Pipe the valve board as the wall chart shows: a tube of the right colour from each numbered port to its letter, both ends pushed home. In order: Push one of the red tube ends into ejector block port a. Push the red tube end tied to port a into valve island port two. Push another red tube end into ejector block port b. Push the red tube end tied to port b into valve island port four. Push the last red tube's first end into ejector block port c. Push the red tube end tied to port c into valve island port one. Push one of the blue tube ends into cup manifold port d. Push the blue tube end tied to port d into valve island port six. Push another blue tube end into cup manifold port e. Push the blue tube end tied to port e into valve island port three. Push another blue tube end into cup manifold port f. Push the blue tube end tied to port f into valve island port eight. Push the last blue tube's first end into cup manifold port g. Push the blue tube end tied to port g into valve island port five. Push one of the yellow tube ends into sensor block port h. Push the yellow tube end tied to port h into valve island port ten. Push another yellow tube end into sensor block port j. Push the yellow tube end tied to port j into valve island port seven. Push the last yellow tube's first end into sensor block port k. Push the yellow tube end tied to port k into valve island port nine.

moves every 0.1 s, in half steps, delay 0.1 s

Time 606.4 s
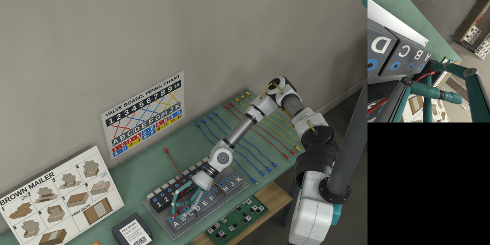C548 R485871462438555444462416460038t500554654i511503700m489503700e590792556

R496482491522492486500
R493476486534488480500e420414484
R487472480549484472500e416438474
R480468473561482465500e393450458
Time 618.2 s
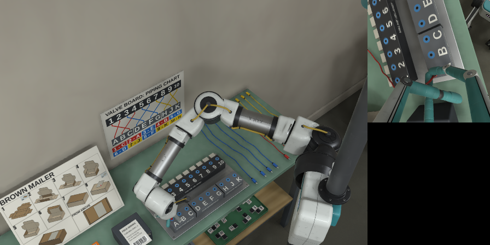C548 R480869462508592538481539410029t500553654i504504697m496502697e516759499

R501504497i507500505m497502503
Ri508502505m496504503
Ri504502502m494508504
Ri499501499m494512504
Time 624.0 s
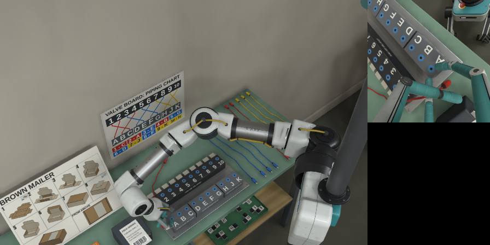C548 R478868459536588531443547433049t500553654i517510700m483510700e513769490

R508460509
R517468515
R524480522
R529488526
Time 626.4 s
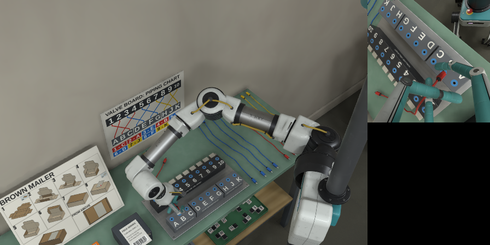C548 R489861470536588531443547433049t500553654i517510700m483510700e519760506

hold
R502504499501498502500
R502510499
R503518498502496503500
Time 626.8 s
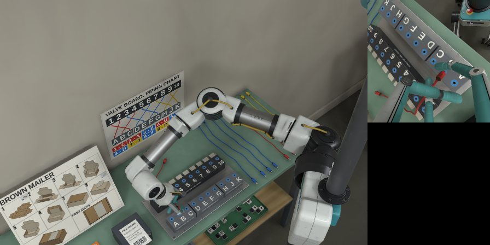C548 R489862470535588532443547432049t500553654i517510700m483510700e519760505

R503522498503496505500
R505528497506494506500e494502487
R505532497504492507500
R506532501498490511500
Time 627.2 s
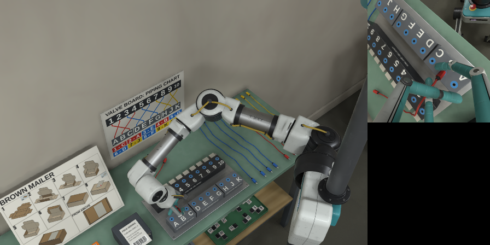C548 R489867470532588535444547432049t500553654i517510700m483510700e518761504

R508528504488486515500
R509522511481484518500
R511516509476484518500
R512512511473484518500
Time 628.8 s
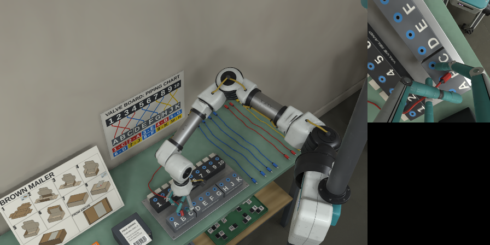C548 R492874475504600508453509412049t500553654i517510700m483510700e538761531

hold
hold
hold
hold
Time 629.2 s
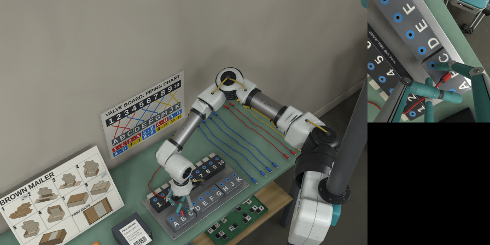C548 R492874475504600508453509412049t500553654i517510700m483510700e538761531

hold
hold
hold
hold
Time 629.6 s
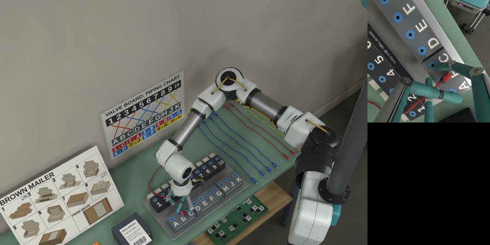C548 R492874475504600508453509412049t500553654i517510700m483510700e538761531

hold
hold
hold
hold
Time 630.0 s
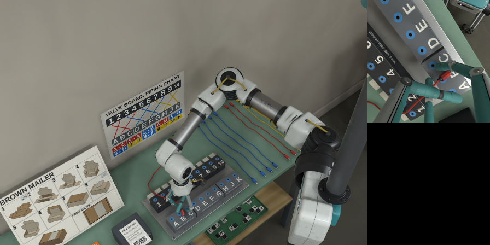C548 R492874475504600508453509412049t500553654i517510700m483510700e538761531

R499498498493486500500
R499500498486472500500e518494519
R497500499478460500500
R496500498477456501500
R495500496477456501500
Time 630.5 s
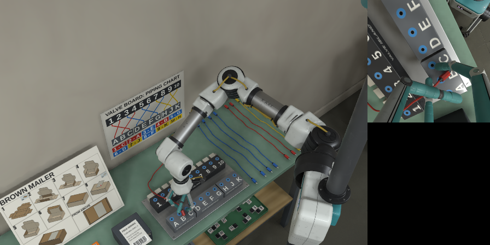C548 R492874474504600500468501405049t500553654i517510700m483510700e541761535

R494500494477456501500
R495500496477456501500
R496500493477456501500
R496500493477458501500
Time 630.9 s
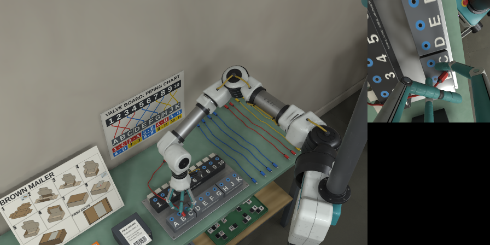C548 R491874473505599488493488401049t500553654i517510700m483510700e546766539

R494500492477458501500
R494500492477458501500
R495498489477456501500
R497498488477456501500
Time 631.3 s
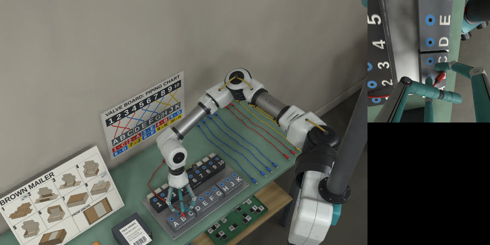C548 R490874471509597476518474405049t500553654i517510700m483510700e548772540

R497498488479458502500
R498498489485470503500
R500498493
hold
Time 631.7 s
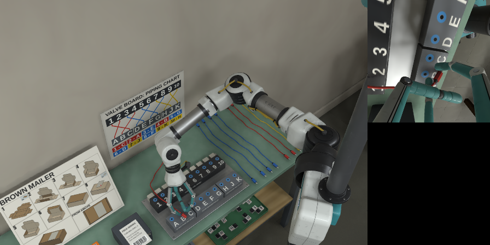C548 R490874469515594468537465414049t500553654i517510700m483510700e548775540

R501498497500500500500
R501498497
hold
hold
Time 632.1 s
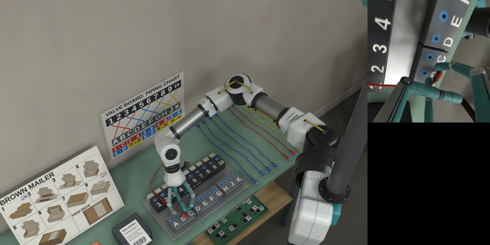C548 R489874469515593467539464415049t500553654i517510700m483510700e548776540

R501498494500486500500
R500498493500474500500
R498498489500464500500
R497498488500462500500
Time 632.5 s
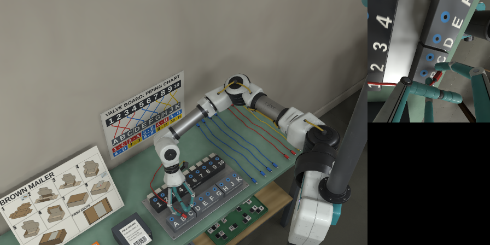C548 R490874469518593469546464419049t500553654i517510700m483510700e545776538

R499498488502460499500
R499498488502460499500
R501498487500460500500
R499498488500462500500e471496474
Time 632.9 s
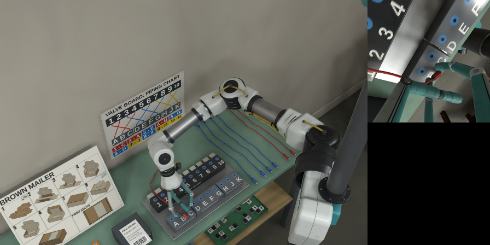C548 R490874468525593474563464432049t500553654i517510700m483510700e540777533

R502498489500462500500
R501498490501464502500
R502498492500474500500
hold
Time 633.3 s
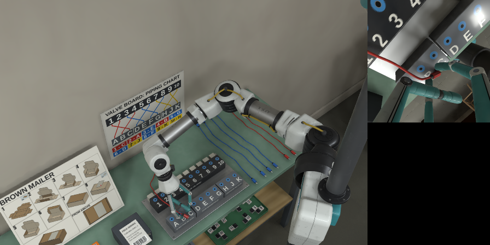C548 R490874466530593480577464447049t500553654i517510700m483510700e536776530

R502498496
hold
hold
hold
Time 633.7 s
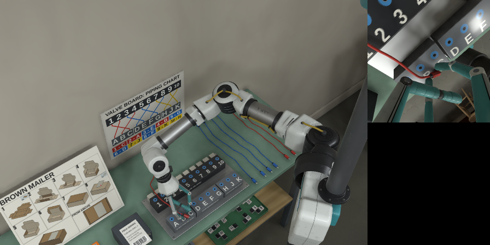C548 R490874466531593481579463450049t500553654i517510700m483510700e536776529

hold
hold
hold
R501500497501496497500
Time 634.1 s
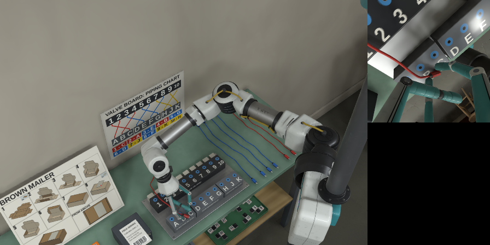C548 R490874466531593481578463450049t500553654i517510700m483510700e536776529

R501500494498490494500
R501502490495486489500
R499502488494482487500
R499504488492480484500
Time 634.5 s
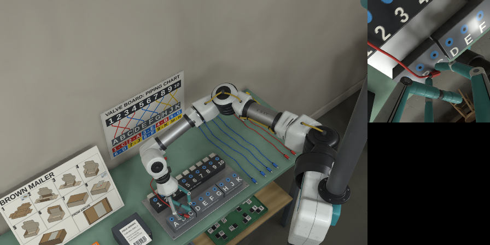C548 R490875465536591481580459455049t500553654i517510700m483510700e533778526

R499504488493478483500
R501504490493478483500
R500504493494480484500
R503504493494484487500
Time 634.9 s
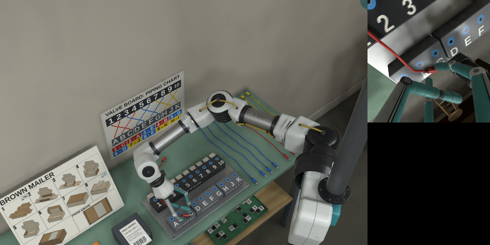C548 R491875464547587482580450467049t500553654i517510700m483510700e528782519

R504502495495486489500
R502500496497490492500
R502500496498492494500
hold
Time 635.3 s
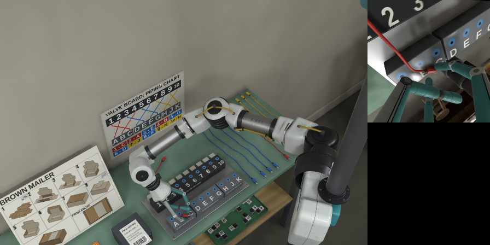C548 R491876464554583484579444475049t500553654i517510700m483510700e526784515

hold
R501498497500498500500
hold
hold
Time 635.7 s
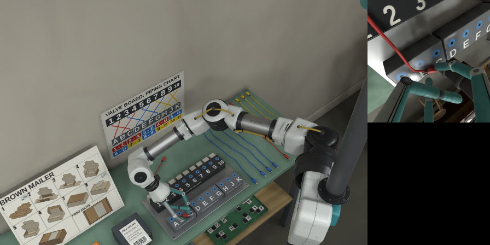C548 R491876464555582484579443476049t500553654i517510700m483510700e525784514

hold
R502498499
R502498499499500498500
R499494498498496494500
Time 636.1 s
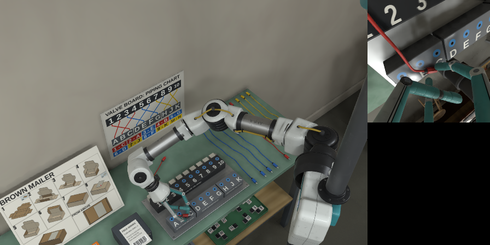C548 R491876464555582484579443477049t500553654i517510700m483510700e525784514

R499494498497490488500
R496498498497484481500
R496502498496480476500
R495504496497478473500
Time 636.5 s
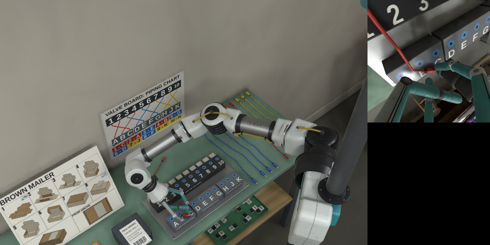C548 R491875464560578486576438481049t500553654i517510700m483510700e523786510

R497506495495480474500
R498506497496482476500
R499508496498486482500
R501510497
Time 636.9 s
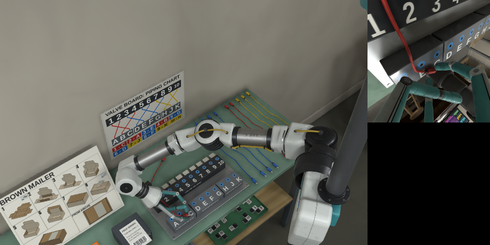C548 R491876464573568491567427492049t500553654i517510700m483510700e518793495

R502508496499496496500
hold
R503500501500498500500
hold
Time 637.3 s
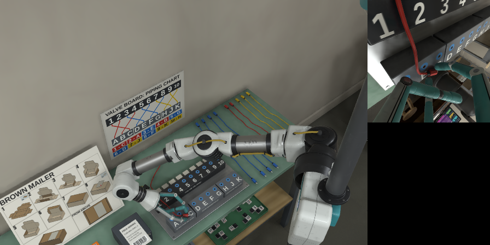C548 R491877464576564493564423495049t500553654i517510700m483510700e517796488

R503498498
hold
Ri495497500m505497500
Ri495497501m505497501
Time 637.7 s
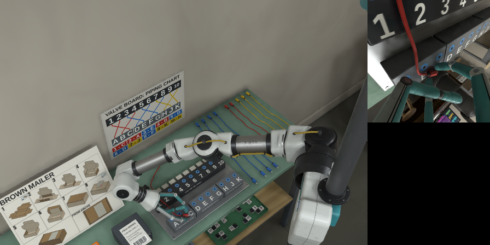C548 R491877464576564494564423495049t500553654i517510700m483510700e517796488

Ri495497501m505497501
Ri494497500m506496500
Ri494496499m506495499
Ri493494498m507494498
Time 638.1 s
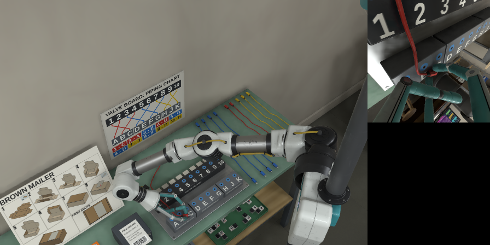C548 R491877464576564494564423495041t500553654i512508701m488508701e517796488

Ri492493497m509493497
Ri491493497m509492497
Ri491493496m509493496
Rm509493496
Ri490494496
hold
Rm508495498
hold
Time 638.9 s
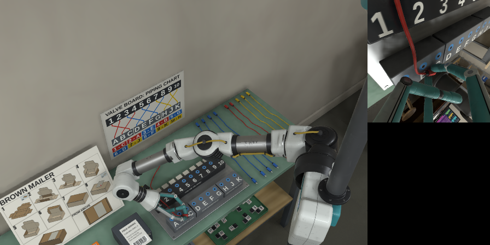C548 R491877464577564494564423495039t500553654i511505700m489506701e517796488

Rm508494497
R502492499
R502470496501502504500i491495497
R502452496504504514500
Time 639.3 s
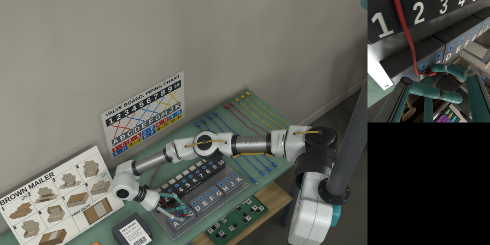C548 R491877464577564494564423495038t500553654i511505700m489505701e517796488

R503446493510510529500
R506450491517516547500i491497497
R507456486521520561500m508497498
R509460482525524570500i491496497
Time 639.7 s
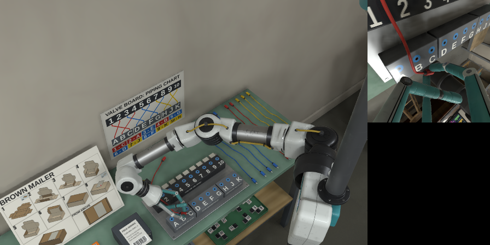C548 R490870464563577495576437486037t500553654i510501700m488501700e521780508

R511466476525524574500
R512470475525526577500e550402575
R511474473525526577500
R512478475524526576500
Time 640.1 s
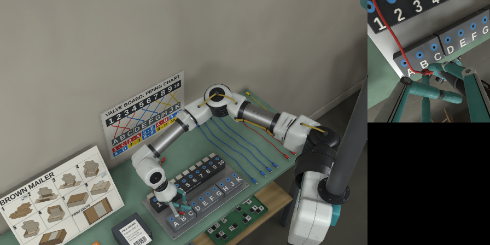C548 R489866462529596501591473470037t500553654i510500699m488500700e528767520

R510482475525526574500
R508486476525524574500
R506492477526524572500
R503496479524522568500
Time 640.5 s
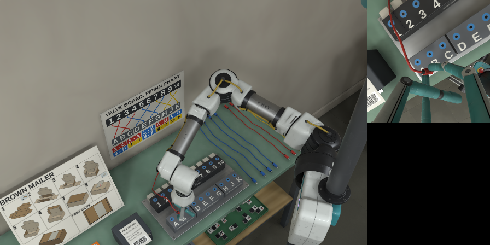C548 R488864459486598515587519456037t500553654i510499699m488500700e530753521

R497502485521520561500
R492508491516518554500
R484520501513514542500
R478530507509510528500e475534462
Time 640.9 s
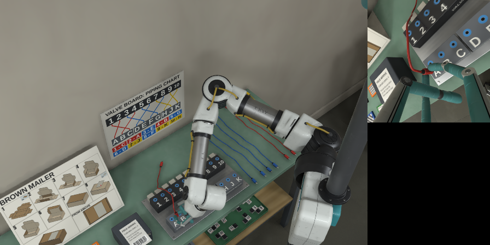C548 R485863458455584530568554451037t500553654i509499699m488500700e522751509

R477534513e486528478
R480530513
R488518508501500502500
hold
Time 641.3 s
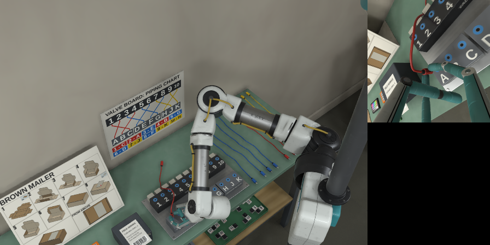C548 R481868460446577535559564450037t500553654i509499699m488500700e519756504

R500500500
hold
hold
hold
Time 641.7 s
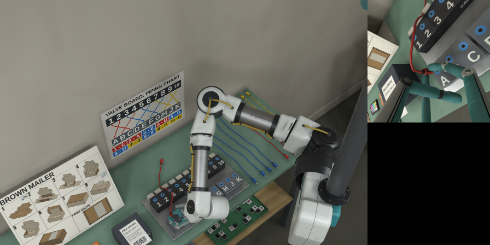C548 R480869461446576535559564451037t500553654i509499699m488500700e519757504

R503504498502500506500
R503508498499500510500
R505512497500500514500
R505512497500500514500
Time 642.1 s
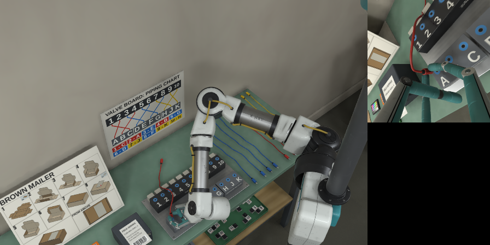C548 R480870461444575535557566451037t500553654i509499699m488500700e519758504

R507512496
R505510497
R502508496
R501508497
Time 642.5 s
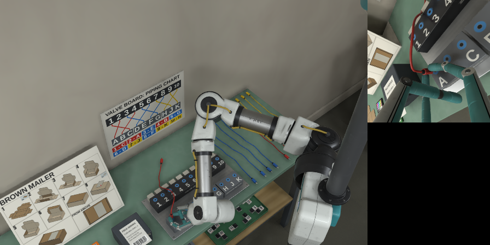C548 R481872461440572535553569451037t500553654i509499699m488500700e518762502

R501508497
R502506499
hold
hold
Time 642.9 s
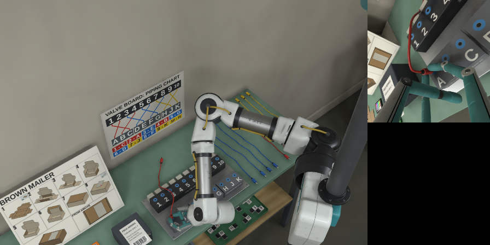C548 R481873461440572535553569451037t500553654i509499699m488499700e518763502

R501500497
R501500497
hold
hold
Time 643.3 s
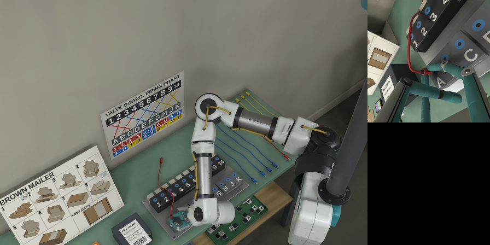C548 R481874461440572535553569451037t500553654i509498699m488499700e518763502

R503500498501500504500m508498498
R503500498500500507500m508497498
R503502498500500507500
R502502499
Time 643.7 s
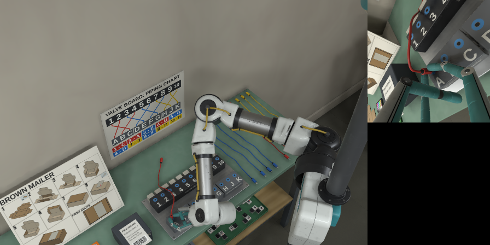C548 R481874461438570535551570451037t500553654i509498699m488497700e517764502

Rm508497498
hold
hold
R501502497
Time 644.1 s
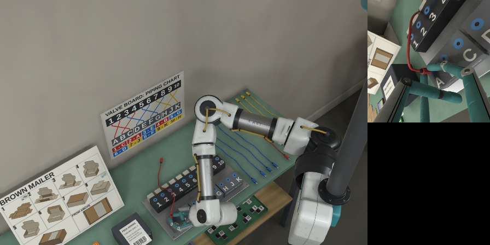C548 R481874461437569535550571450037t500553654i509497699m488496701e517765502

R502504496
hold
hold
hold
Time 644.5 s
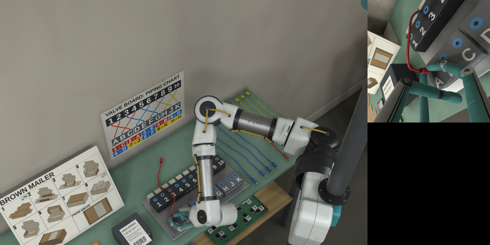C548 R481874461437569535550571451038t500553654i509497698m488495700e517765501

R499502498
R499504498
hold
hold
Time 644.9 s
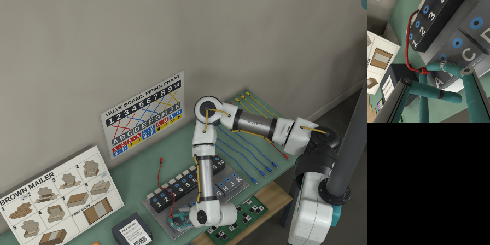C548 R481875461437569535550571451038t500553654i509496698m488494700e517766501

hold
hold
hold
R502504496509500506500e489508476
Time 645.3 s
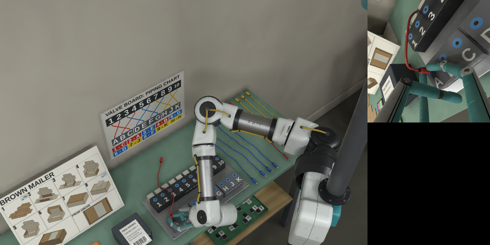C548 R481875461437569535550571451038t500553654i509496698m488494700e517766501

R506506494515500512500
R504508492515500512500
R503506493510500508500
hold
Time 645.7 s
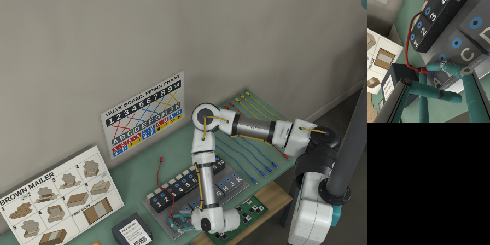C548 R481875460434563540547576455038t500553654i509496698m488493700e515768496

hold
hold
R501502497
R501504497
